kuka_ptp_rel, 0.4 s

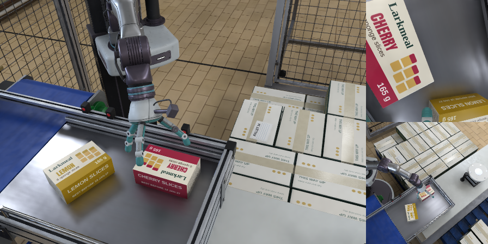R joints 11 49 63 36 81, 637 -116 919, 52 -11 -85, -7 -99 8, 119, tips 0 -85 113, 72 42 114, -72 42 114. Torso joints 544. Camera 1161 -248 1480, -70 28 -66, 41 91 -4

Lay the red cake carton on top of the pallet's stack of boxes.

PTP_REL {A1 0.29, A2 9.33, A3 -20.90, A4 27.77, A5 -13.87}
SET_thumb({thumb_x 0.0, thumb_y 5.9, thumb_z 3.7})
SET_index({index_x -4.6, index_y -2.4, index_z 3.8})
SET_middle({middle_x 6.2, middle_y -3.9, middle_z 4.8})
